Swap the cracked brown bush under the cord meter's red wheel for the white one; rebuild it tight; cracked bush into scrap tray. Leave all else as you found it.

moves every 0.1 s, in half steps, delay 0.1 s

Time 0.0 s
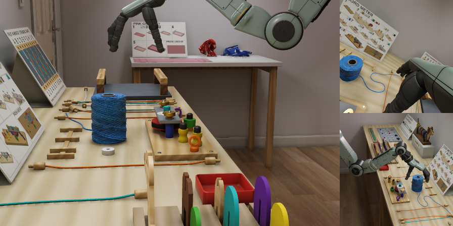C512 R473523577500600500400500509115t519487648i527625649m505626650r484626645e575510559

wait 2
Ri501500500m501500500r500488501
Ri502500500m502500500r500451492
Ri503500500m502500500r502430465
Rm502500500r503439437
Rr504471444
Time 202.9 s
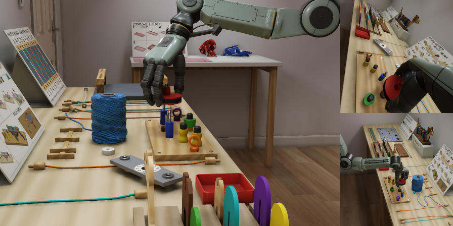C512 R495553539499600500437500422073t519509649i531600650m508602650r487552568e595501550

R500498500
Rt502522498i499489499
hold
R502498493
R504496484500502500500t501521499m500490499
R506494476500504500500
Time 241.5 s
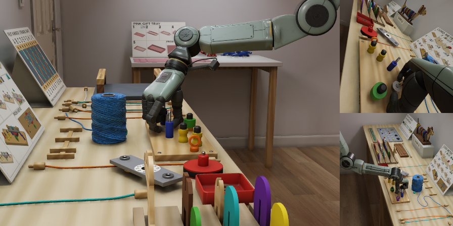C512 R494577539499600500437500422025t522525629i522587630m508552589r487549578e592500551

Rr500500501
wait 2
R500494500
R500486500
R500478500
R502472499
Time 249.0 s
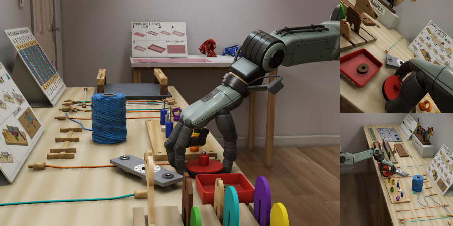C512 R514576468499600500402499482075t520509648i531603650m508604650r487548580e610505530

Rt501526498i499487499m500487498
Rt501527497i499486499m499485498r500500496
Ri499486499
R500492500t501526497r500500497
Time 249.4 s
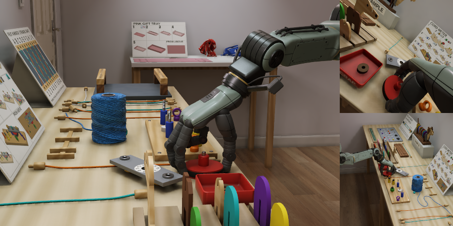C512 R514576468500600500402500482072t520511649i531601650m508602649r487549575e610505530

R499482498t501525497i499487499m500487498r500501497
R498474499t501524498i499488500r500501497
R498468501t501523498i499489500m500488499r500501497
R501462502t501522499r500501497
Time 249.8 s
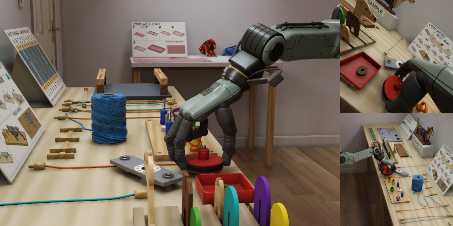C512 R514572467500600500402500482072t520510649i531601650m508602649r487549572e611505530

R500458506t501522498r500501497
R495458520502494499500t501524498i499488499m500488498r500501498
R493464533502490499500t501525497m500487498r500502498
R490466540500488500500
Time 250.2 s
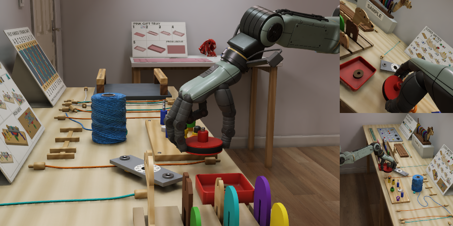C512 R514564469499600500402500480073t520510649i530601650m508602650r487551568e612505531

R488466541500486500500
R487466541500486500500t501524498m500488498
R487468543500486500500t501522498i499490499m500489498
R488472545500484500500t501521498m500490498
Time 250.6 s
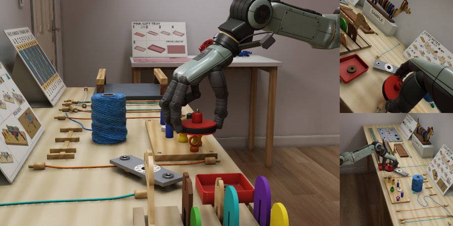C512 R511555480499600500405499469072t520510649i530601650m508602650r487552567e613506535

R487478549500484500500t501520499
R486488554500486500500i500491500
R486496554501486498500t501519499
R488500555502486499500t501520499m500490499
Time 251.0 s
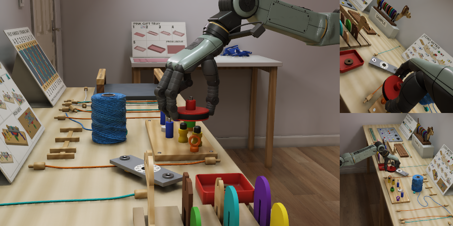C512 R508551489499600500409499459073t520510649i531601650m508602650r487552567e613506538

R488500555500486500500t501522498i499490500m500489499
R486500556500486500500t501523498i499489500
R485498556500486500500t501524498i499489499m500488498
R486500556502486499500
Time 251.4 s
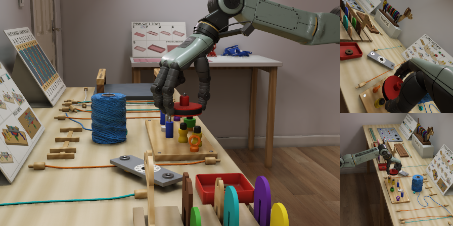C512 R505551503499600500415499448073t520510649i531601650m508602650r487552567e612506540

R488500553502486499500t501525498i499488499
R490498553500486500500t501524497i499489499
R488498555500486500500t501523498m500489498
R488498555502486499500t501522498i499490499
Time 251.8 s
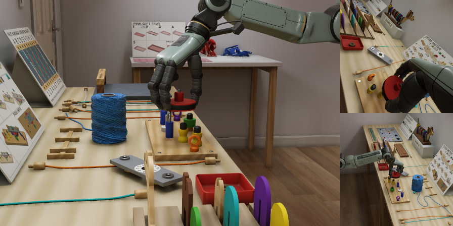C512 R502551516499600500421499438072t520510649i531601650m508602650r487552567e609506543

R486498554502486499500t501521499i499491500m500490499
R488500553499486498500t501520499
R488500555499486498500t501519499m500491499
R488502553500486500500t501520498m500490498
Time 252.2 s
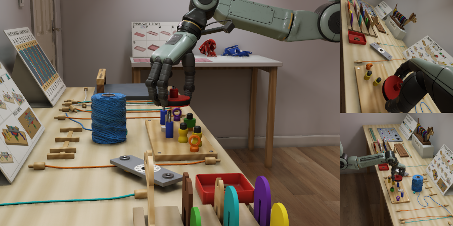C512 R499551528500600500429500430073t520510649i531601650m508602650r487552567e604504546

R489506549500486500500t501523498i499489499m500488498
R488516541502488499500t501524498i499488499
R487524528502492499500
R492528515502496499500t501523498i499489499
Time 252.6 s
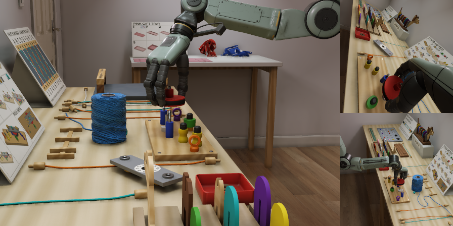C512 R497554538500600500436500423072t520510649i531601650m509602650r487552567e597502549

R493528504
R496524499t501522498i499490499m499489498
R498518499
R498510501t501520499
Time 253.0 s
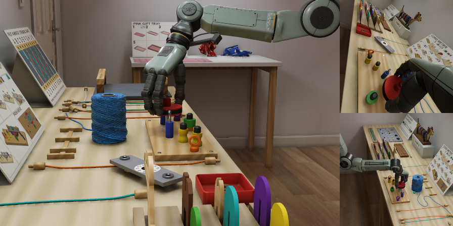C512 R495560539500600500437500422072t520510649i531601650m508602650r487552567e595502550

hold
Ri499491500m500490499
hold
R500500500t501522498i499490500
R499502498t501523498i499489500m500489498
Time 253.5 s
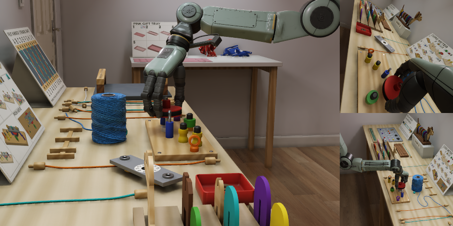C512 R495561539500600501437500422073t520510649i531601650m508602650r487552567e595501550

Rt501525497i499488499m500488498
R499504498
R499504496t501524497
Rt501523498i499490500
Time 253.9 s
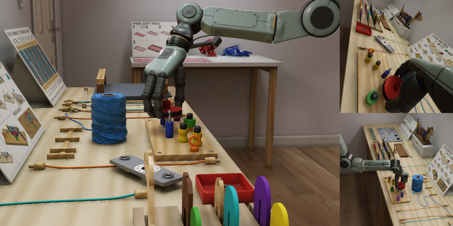C512 R495561539500600501437500422072t520510649i531601650m508602650r487552567e595501550

R499500498t501522499i499491500m500490499
Rt501520499i499492500m500492499
Rt500519499
Rt501521499m500491499
R500508500t501522498i499491499e500508500
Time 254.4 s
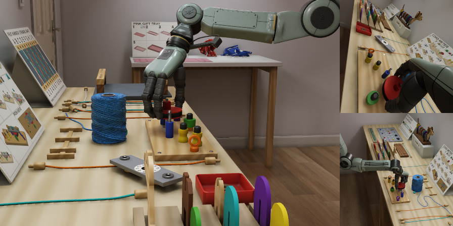C512 R495561538500600501437500422073t520509649i531600650m508601650r487552567e595502550

R500516500t501523498m500490498e500518500
R499518498e500520500
Ri499491500
Rt501521499m500491499
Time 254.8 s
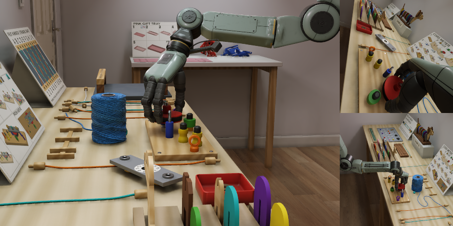C512 R495565538500600501437500422073t520509649i531600650m508601650r487552567e595505550

Rt500520499i499492500m500492499
hold
Rt501522498i499491499m500491498
Rt501524498i499490500m500490499
R500502500
R500504500t501523498
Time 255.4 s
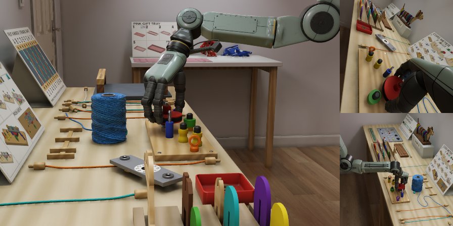C512 R495564538500600501437500422073t520509649i531600650m508601650r487552567e595505550

R499508498
R499510498
R500510500
R500512500
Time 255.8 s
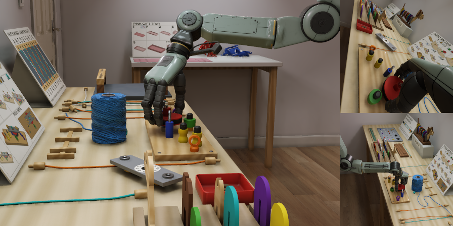C512 R495566538500600501437500422073t520509649i531600650m508601650r487552567e595505550

R498510501
R498508501
R500508500
R500508500
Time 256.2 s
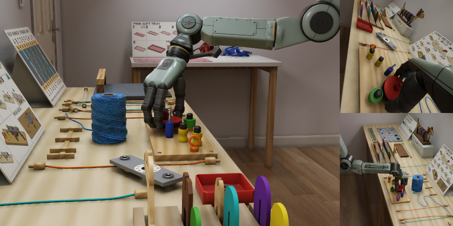C512 R495568538500600501437500422073t520509649i531600650m508601650r487552567e595505550

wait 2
Rt500511500i499495500m500495500
Rt500499500i500499500m500499500
Ri500501500m500501500
hold
Rt500501500i500501500m500501500
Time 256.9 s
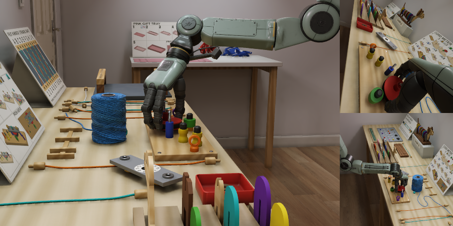C512 R495569538499600500437500422076t520507649i531601650m508602650r487552567e595505550

Rt500499500i500502500m500501500
R502500499498500501500t500496500i500506500m500506500r500500501
Rt500492500i500509500m500509500r500498505
Rt500494500i500507500m500507500r500496508
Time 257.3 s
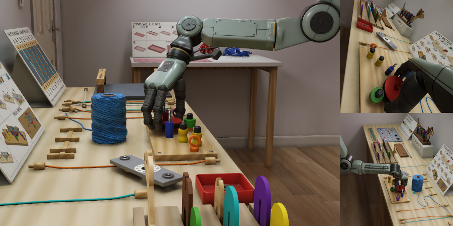C512 R495569538499600500437499422082t520505649i531606650m508606650r487552567e595505550

Rt499498500m500503500r500497508
Rr500499507
Rr500500505
Rt500501500
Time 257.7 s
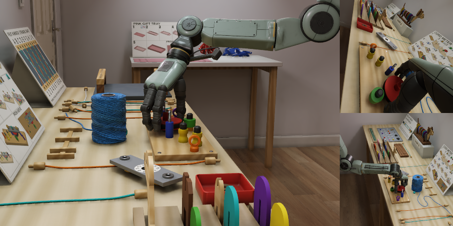C512 R495569538499600500437499422091t519501649i531611650m508611650r487549577e595505550

hold
hold
R500490500
R501478502
R501468502
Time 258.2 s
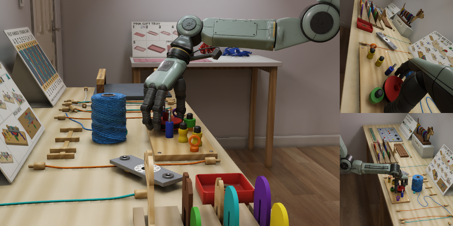C512 R495569538499600500437499422090t519502649i531611650m508611650r487549579e595505550

R500462500
R499454498
R498450494
R494458479
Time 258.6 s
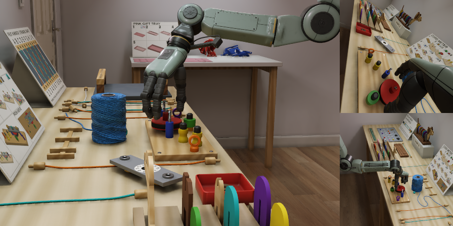C512 R495561539499600500437499422090t519502649i531611650m508611650r487549579e596505550

R491470461500502500500
R489482445500504500500
R486492435499506498500
R487494431500506500500
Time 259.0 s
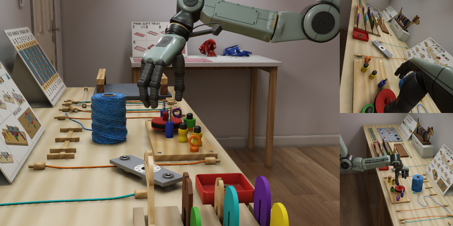C512 R494553531499600500436499423090t519502649i531611650m508611650r487549579e595505548

R489494430500504500500
R491494430500504500500
R490496428498506501500
R490500428499506502500
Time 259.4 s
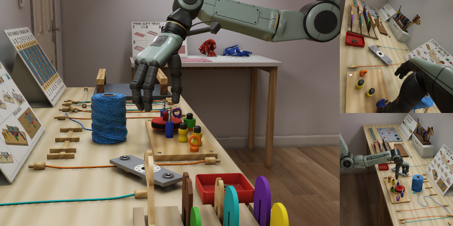C512 R491551515500600501433501426090t519502649i531611650m508611650r487549579e593504543

R491504430501506502500
R491510432500504500500
R489512432498504501500
R491514432498504501500
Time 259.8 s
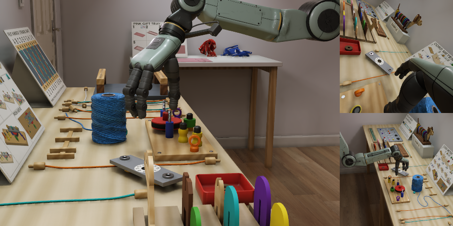C512 R489552499500600501429501429090t519502649i531611650m508611650r487549579e591503538

R491516432499504502500
R491518432499506502500
R491516432500506500500
R492516434500504500500
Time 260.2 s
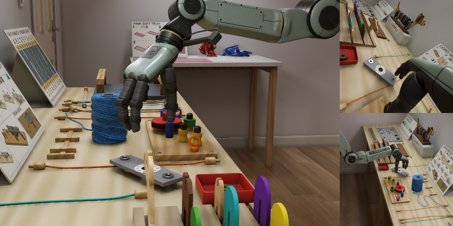C512 R487556483500600500427500432090t519502649i531611650m508611650r487549579e588501532

R491518436499504502500
R492516442499504502500
R494516450500504500500
R496520462
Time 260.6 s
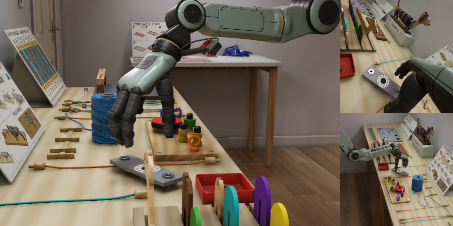C512 R485560469500600500425500434090t519502649i531611650m508611650r487549579e584498525

R496526472
R497526482499500502500
R499522490
R500512494
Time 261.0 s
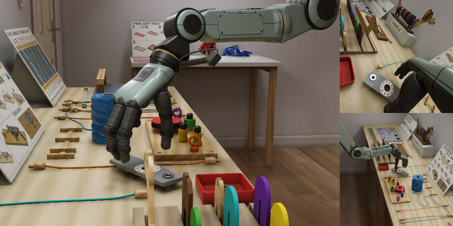C512 R484565463500600501424501435090t519502649i531611650m508611650r487549579e581496522

hold
hold
hold
R500506500t500502500m500499500
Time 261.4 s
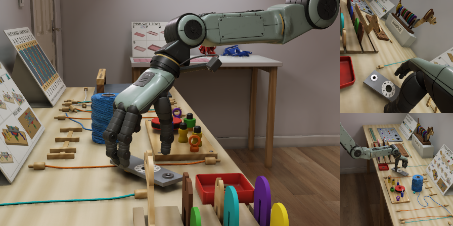C512 R484567461499600500424500435090t519502649i531611650m508611650r487549579e581495521

R500514500t500505500i500497500m500495500
R500518500t500508500i500493500m500492500
R498518501t500511500i500490500m500489500
R501520502t500505500i500490500m500495500
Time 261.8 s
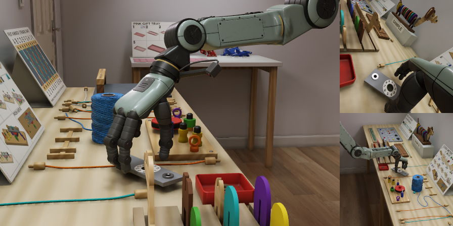C512 R484570461499600500424500435079t520507649i531606650m508605650r487549579e580495521

R501522502t500504500i500497500m500495500
R502520501t500503500i500497500m500497500
R502514499i500500499
Rt500511499i499494499m500494498r500500498
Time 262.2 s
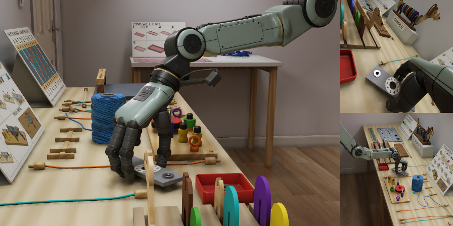C512 R484575462499600500424500435067t520513649i531599650m508599650r487549579e579494521

Rt500501500i500499500m500499500r500500501
hold
hold
Rt500501500i500498500m500498500
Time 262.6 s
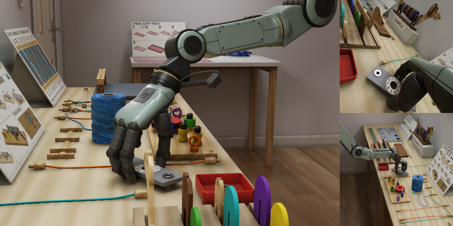C512 R484575461499600500424500435061t520517649i531597650m508596650r487549580e579494520

Rt500504500i500494500m500495500
Ri500491500m500495500
Rt500504500i500495500m500495500
Rt500504500i500499500m500495500
Rt500499500i500499500m500499500
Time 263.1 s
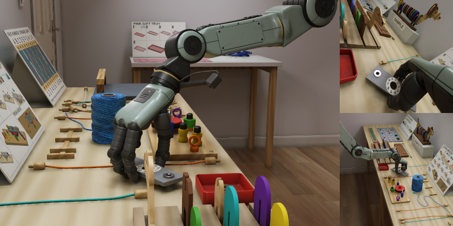C512 R484575461499600500424500435052t520519649i531591650m508591650r487549580e579494520

Rt500508499i499493499m500496499r500500498
Rt501518497i499489498m500492497r500500496
Rt502526495i499487497m500488496
Rr500500496
Rt502526495i499487498m499488497r500500497
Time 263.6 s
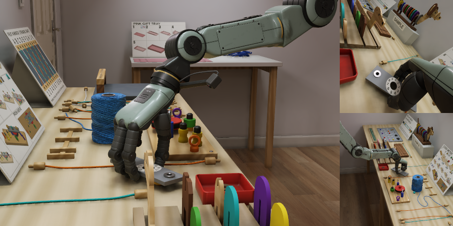C512 R484575461499600500424500435048t519521648i531588650m508589649r487549576e579494520

Rr500500497
Rr500500497
Rr500501497
Rt500508499i500492499m500494500r500501497
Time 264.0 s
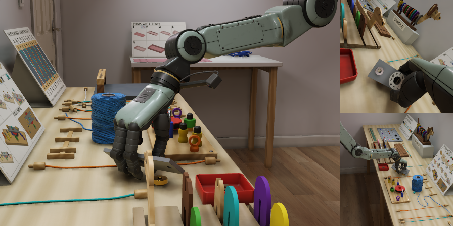C512 R484575461499600500424500435017t521542645i530577648m507578647r487549572e579494520

Rt499496502i500497501m500498502r500501497
R500496500t499493502i500499501m501500502r500501497
R500492500t499495502i500499501m501500502
R500490500t500499501r500501499
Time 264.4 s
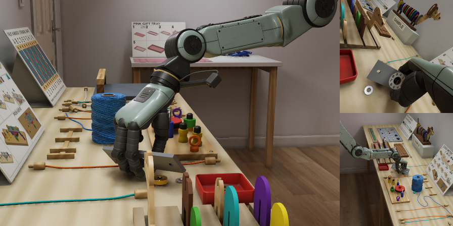C512 R484575461499600500424500435019t519538647i530575649m508576648r487550569e579494520

R500490500t500499501m500500501r500500501
R500492500t500493500i500511500m500510500r500500503
R499492502t500497501i501505501m500503501r500498510
R501484502t500495501i501506501m500505501r500498510
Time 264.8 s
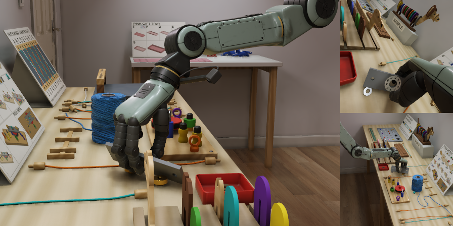C512 R484573461499600500424500435027t519533648i530579649m508580649r487550570e580495521

R503478503500502500500t500495500i500505500m500504500
R504474505t500493500i500507500m500507500r500500503
R502468506500502500500r500500501
R501466510
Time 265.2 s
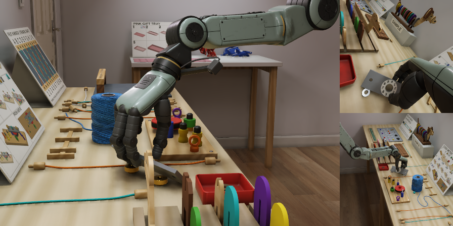C512 R484567462499600500423499436040t519527648i531586650m508586650r487549579e581496522

R503468518499504498500
R507474531499508498500
R507480542500512500500
R509482547502514499500
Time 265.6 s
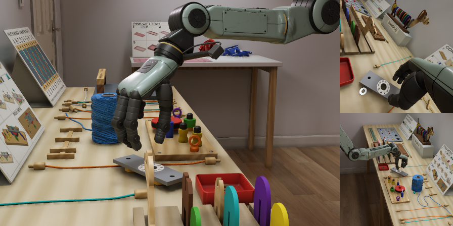C512 R485561468499600500420499440043t519526649i531587650m508587650r487549580e585498524

R509480547502514499500
R508482550500512500500
R508484550500512500500
R507484548502512499500
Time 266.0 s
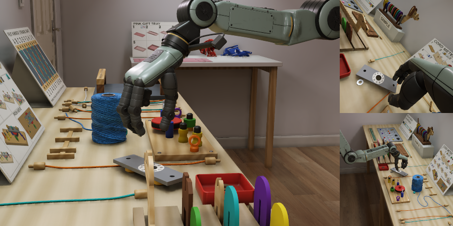C512 R487557479499600500414499448043t519525649i531587650m508587650r487548580e591502529

R508486550501512498500
R506488550499512498500
R506494552500512500500
R506498550502510499500
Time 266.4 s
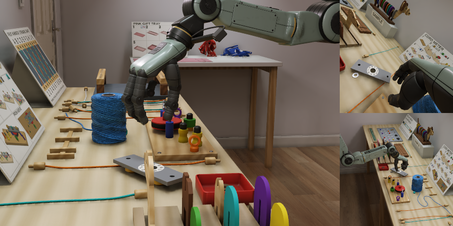C512 R489554488500600500410500456043t519525649i531587650m508587650r487548580e595504533

R508500552502510499500
R506500552500510500500
R506500552500510500500
R506500552502510499500
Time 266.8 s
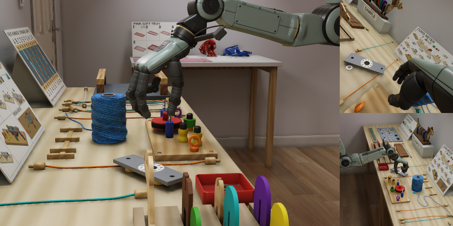C512 R490553500499600500407499463043t519525649i531587650m508587650r487548580e600506537

R506498552502510499500
R506498552500510500500
R506498550500510500500
R508498552502512499500
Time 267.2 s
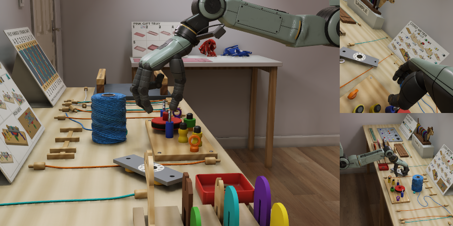C512 R492553513499600500404499472043t519525649i531587650m508587650r487548580e603507540

R509498554502512499500
R507498554502510499500
R507496554500510500500
R509498554500510500500
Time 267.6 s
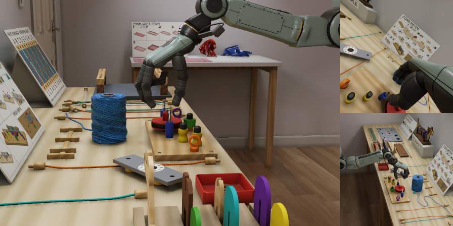C512 R493552525499600500402499480043t519525649i531587650m508587650r487548580e607508542

R506500552502510499500
R505502546502508499500
R503506541500506500500
R503510532500506500500
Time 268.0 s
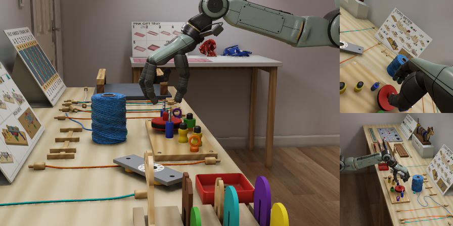C512 R495552535499600500401499486043t519525649i531587650m508587650r487548580e609509544

R503514524
R500518515
R500518506
R499512502
